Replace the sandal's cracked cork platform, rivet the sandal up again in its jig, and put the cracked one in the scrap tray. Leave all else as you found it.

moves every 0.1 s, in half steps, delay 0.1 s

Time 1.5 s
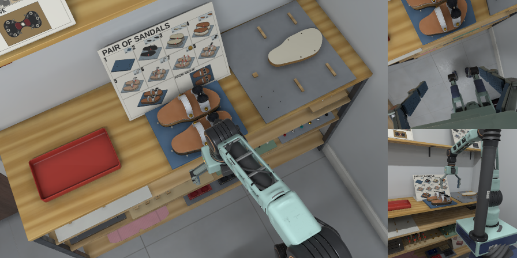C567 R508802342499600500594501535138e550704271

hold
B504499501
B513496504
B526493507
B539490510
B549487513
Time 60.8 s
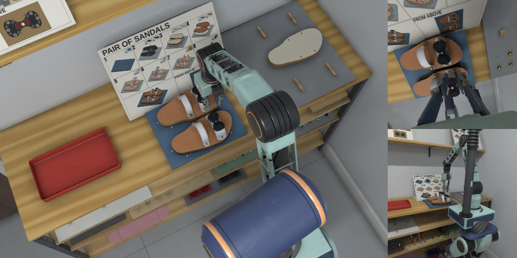C567 R500825411499600500589501545026e535709344

R446508473
R449514472
R456530475
R467544480
R485544490
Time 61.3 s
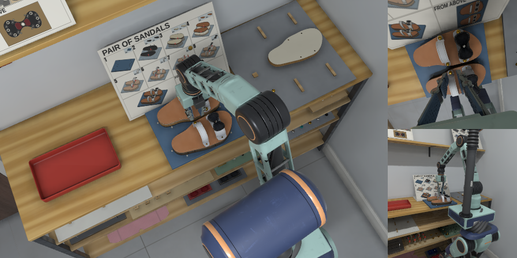C567 R487830404500600500589500545026e529710345

R498532496
R501518498
hold
hold
hold
hold
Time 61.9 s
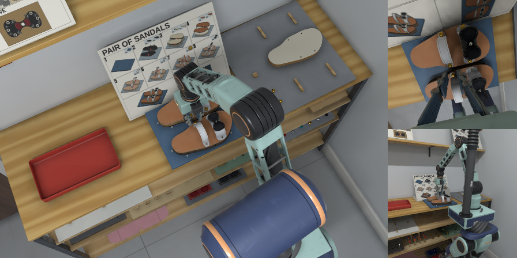C567 R486836403499600500589501545026e527712348

hold
R502502501
R501506503
R501508503
R498508503
R499510502
R500510500
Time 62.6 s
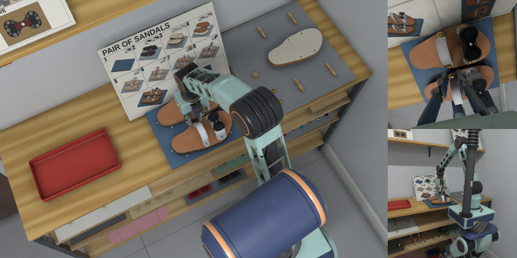C567 R486837403499600500589501545026e526712349

R502510501
R502508501
R500506500
R500502500
hold
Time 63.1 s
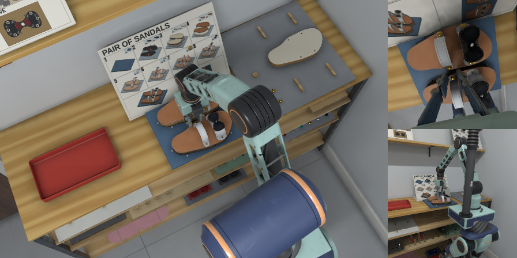C567 R486840403499600500589501545026e526713350

hold
R500500500500500500480
hold
hold
hold
hold
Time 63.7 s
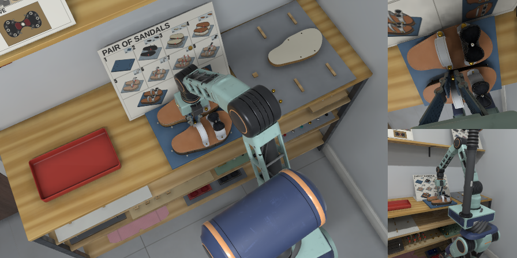C567 R486840403499600500589501545013e526713350

hold
hold
R500502500501500496500
R500504500502500494500
R500504500505500493500
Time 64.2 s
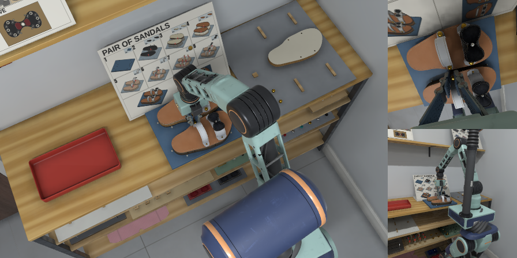C567 R486840403501600500589499545012e525713350

R500506500505500493500
R500506500503500492500
R500504500503500492500
R500504500506500492500
R500504500506500492500
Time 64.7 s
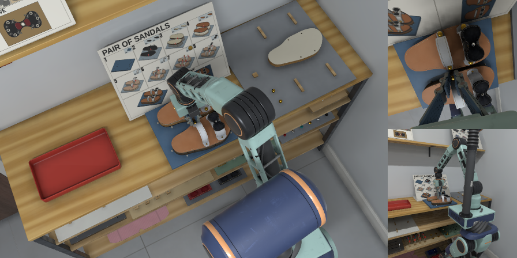C567 R485840403507600503589493545012e522714349

R500504500504500491500
R500504500504500491500
R500504500504500491500
R500506500503500492500
R500504500505498493500
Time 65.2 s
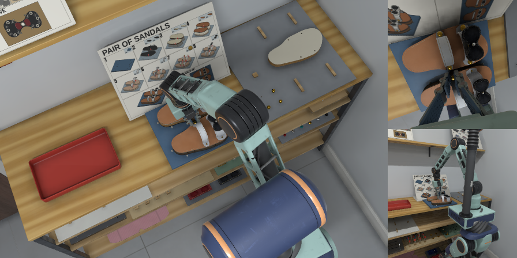C567 R485840403514599506588485544012e519714348

R500504500506500492500
hold
hold
hold
R500504500503498495500
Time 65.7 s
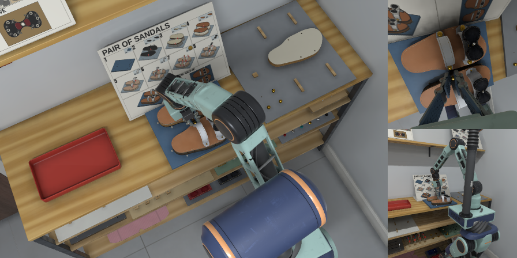C567 R485840403517598508588481544012e517715347

R500506500504498491500
R500506500504500491500
R500506500503500492500
R500504500503500495500
hold
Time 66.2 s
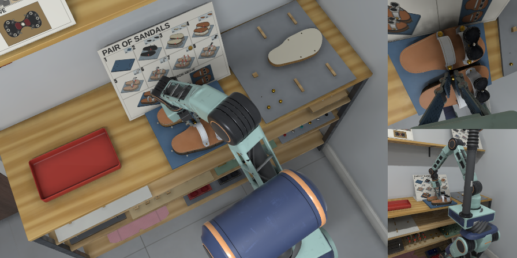C567 R485840403522597511586475544012e515716347

hold
hold
R500506500502500494500
R500508500503500492500
R500508500506500492500
R500508500506500492500
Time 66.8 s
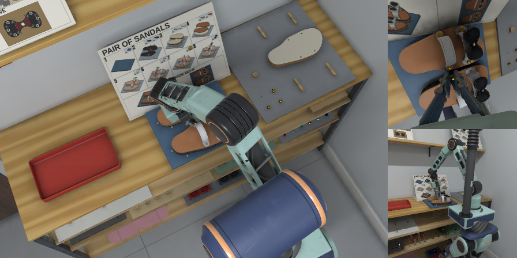C567 R485840403524596512586473544012e513716347

hold
hold
R502508501500500500500
R502508501497500505500
R504506501495500511500
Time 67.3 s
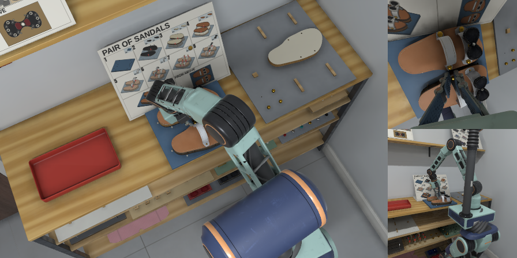C567 R484840403527595513585470543012e512717346

R504504501493500514500
R504504501493500514500
R504506501493500514500
R504506501493500514500
R504506501493500514500
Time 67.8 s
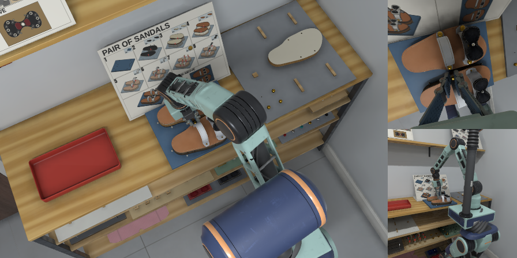C567 R485840403515599507588484544012e518714347

R504506501493500514500
R504506501492500516500
R504506501492500516500
R504506501493500514500
R504506501493498514500
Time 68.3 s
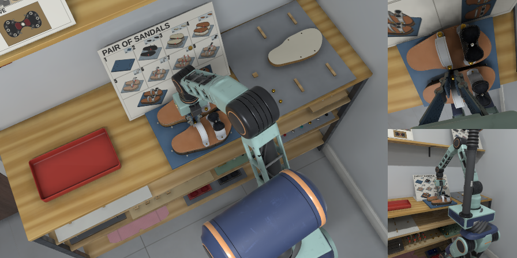C567 R486839403500600500589500545012e525713350

hold
hold
R500506500
hold
R502506501499500502500
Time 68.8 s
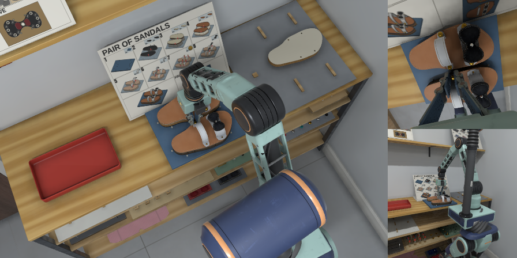C567 R486839404494600497589506546012e528713351

R502506501498500503500
R502506501495500507500
R502506501494500508500
R503506499497500508500
R503506499497500508500
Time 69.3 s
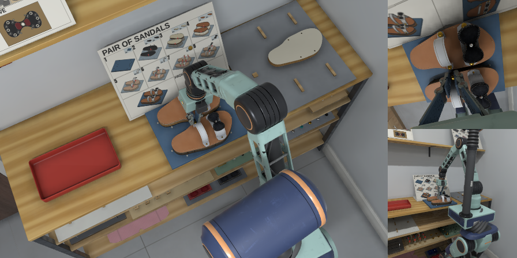C567 R486839404490599495589511545011e529713352

R502506501497500505500
R502506501497500505500
R502506501497500505500
hold
R500506500500500500500
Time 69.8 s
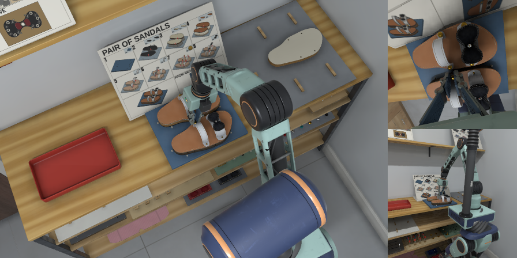C567 R487839404483598491588519544011e532713354

hold
hold
R502506501499500502500
R502506501498500503500
R503504499498500506500
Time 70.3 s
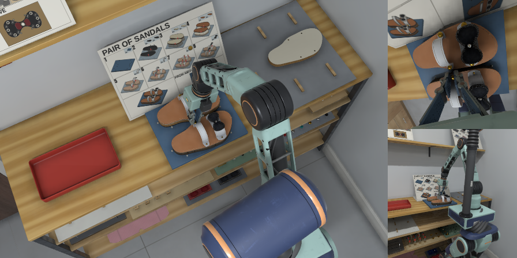C567 R487839404482598491587520544011e533713354

R503506499497500508500
hold
hold
R500500500500500500500
hold
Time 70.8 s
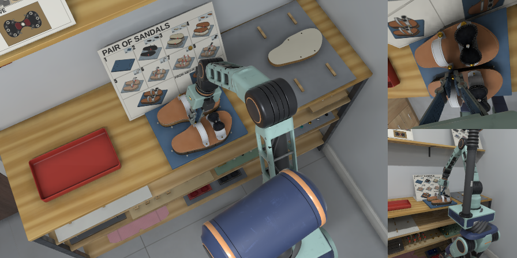C567 R487839404478597489586525544010e535713355

hold
hold
hold
hold
hold
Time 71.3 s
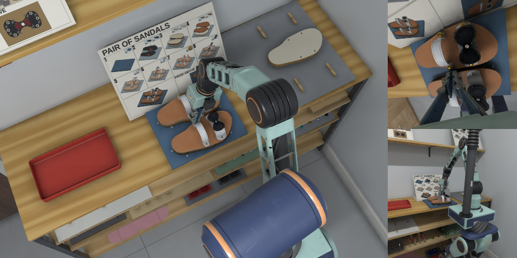C567 R487838404477597489586525544002e535713355

R497506498500500500513
hold
hold
hold
R498504499
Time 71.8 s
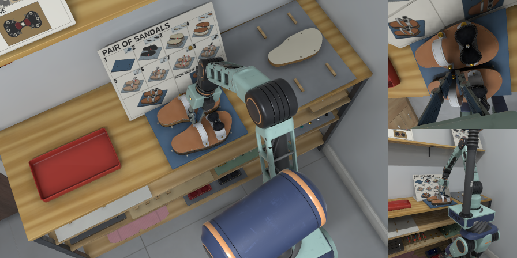C567 R487839404477597489586525544017e535713355

hold
hold
R497506498502500494500
R497508498506500487500
R495506497507500486500
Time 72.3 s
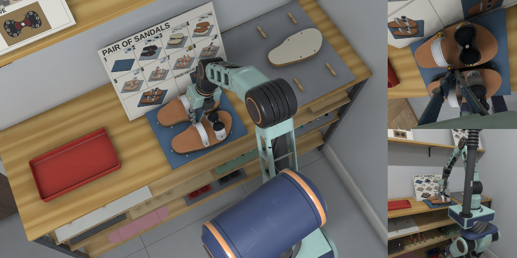C567 R487839404479597489587524544017e534713355

R495504497507500486500
R495506497507500486500
R495508497507500486500
R495508497507500486500
R495508497506500487500
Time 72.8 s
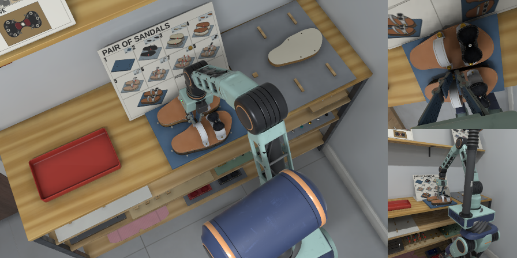C567 R486839404493600496589508545017e528713351

R497508498504500491500
hold
hold
R498502499
R498498499499500502505
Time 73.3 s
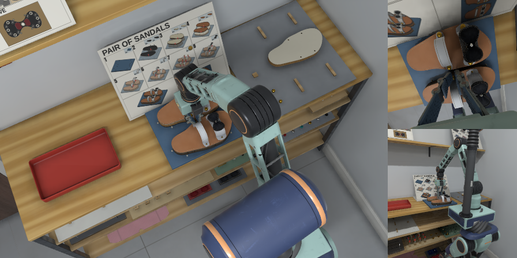C567 R486839404500600500589500545017e525713350

R497496498
R499494497
hold
R498498499500500500497
hold
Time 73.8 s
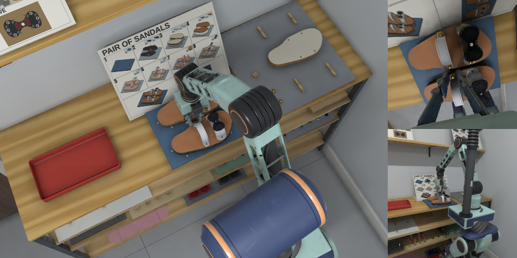C567 R486838403499600499589501545025e526713349

hold
hold
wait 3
R500502500500500500496
R502504501
R502506501
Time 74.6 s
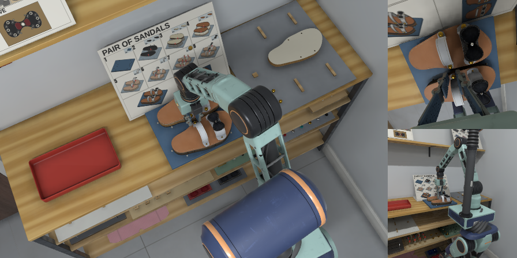C567 R486838403499600499589501545021e526713349

R501508498
R501506498
R500504500
hold
R499502502
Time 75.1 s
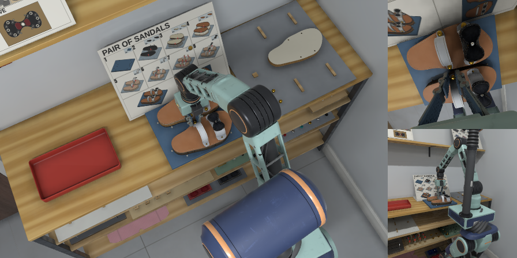C567 R486840403499600499589501545018e525713350

R499502502
R500502500
hold
hold
R500500500500500500491
R500500500500500500491
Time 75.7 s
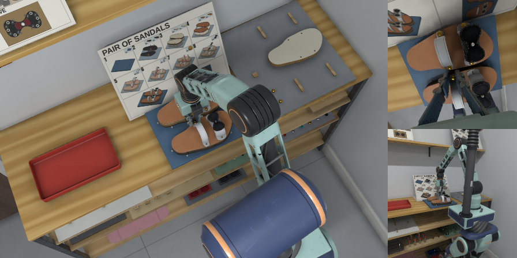C567 R486840403499600499589501545018e525713350

R500500500500500500491
R500500500500500500494
hold
hold
hold
